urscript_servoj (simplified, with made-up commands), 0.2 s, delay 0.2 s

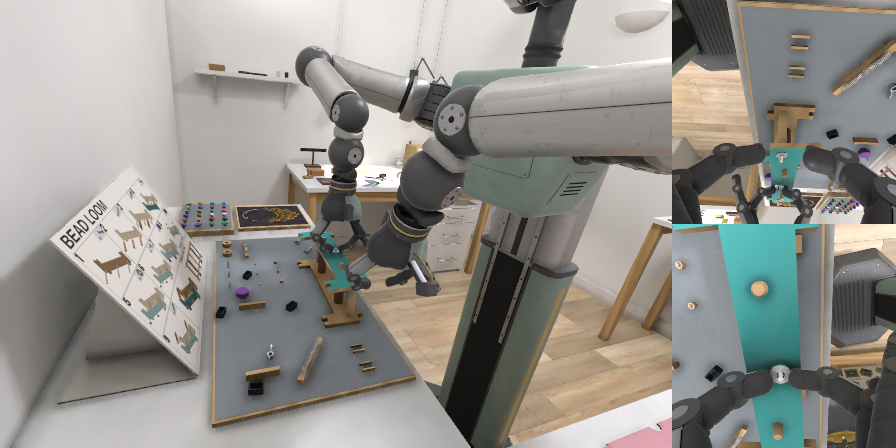R joints 107 34 -115 129 -70 1 10, 392 -140 115, 0 0 -100, -99 12 0, 11, tips 0 -18 129, 23 91 139, 0 11 131, -23 83 143. L joints 101 45 -105 124 -57 11 -18, 423 77 158, -6 -40 -91, 99 -15 0, 28, tips 0 24 129, 23 -102 129, 0 -22 131, -23 -102 129. Torso joints 754. Camera 720 466 456, -43 -82 -37, -90 43 9
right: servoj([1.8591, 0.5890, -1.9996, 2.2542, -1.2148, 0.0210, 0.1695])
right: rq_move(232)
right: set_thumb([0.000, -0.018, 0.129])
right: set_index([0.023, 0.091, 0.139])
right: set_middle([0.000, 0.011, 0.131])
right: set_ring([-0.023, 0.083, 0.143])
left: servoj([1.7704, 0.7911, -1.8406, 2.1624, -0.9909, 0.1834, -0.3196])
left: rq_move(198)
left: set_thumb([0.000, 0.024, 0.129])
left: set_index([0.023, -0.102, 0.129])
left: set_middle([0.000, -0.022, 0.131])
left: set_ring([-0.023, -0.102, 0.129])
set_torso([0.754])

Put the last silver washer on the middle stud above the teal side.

right: servoj([1.8523, 0.5869, -2.0021, 2.2495, -1.2127, 0.0144, 0.1665])
right: rq_move(255)
right: set_thumb([0.000, -0.014, 0.127])
right: set_index([0.023, 0.092, 0.138])
right: set_middle([0.000, 0.006, 0.128])
left: set_index([0.023, -0.102, 0.130])
left: set_middle([0.000, -0.021, 0.131])
left: set_ring([-0.023, -0.102, 0.130])
